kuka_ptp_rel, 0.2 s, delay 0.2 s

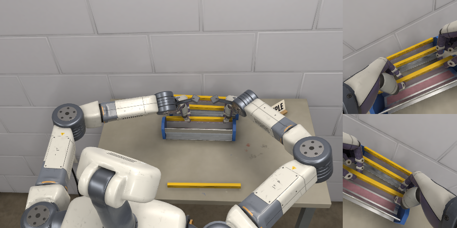R joints 101 45 -111 86 84 -41 46, 678 -205 67, -2 25 -97, 100 8 0, 3, tips 16 31 124, 17 54 125, 7 44 65, -10 42 58, -22 41 53. L joints 93 12 -99 78 60 -60 87, 667 -61 67, 2 -27 -96, -100 -8 0, 3, tips 16 -32 124, 16 -55 126, 6 -45 63, -10 -43 56, -22 -42 51. Torso joints 655. Camera -312 -242 1155, 66 17 -73, 16 -98 -8

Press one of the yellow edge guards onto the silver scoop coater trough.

R: PTP_REL {A1 -0.08, A2 -0.06, A3 0.02, A4 -0.18, A5 0.11, A6 0.03, A7 -0.15}
R: GRIP(0.0)
R: SET_thumb({thumb_x 0.5, thumb_y 2.0, thumb_z -1.0})
R: SET_index({index_x 0.1, index_y -1.7, index_z -1.3})
L: PTP_REL {A1 -0.06, A2 -0.08, A3 0.00, A4 -0.19, A5 0.04, A6 0.05, A7 -0.11}
L: GRIP(0.0)
L: SET_middle({middle_x 0.0, middle_y 0.0, middle_z -1.2})
L: SET_ring({ring_x 0.1, ring_y 0.1, ring_z -1.2})
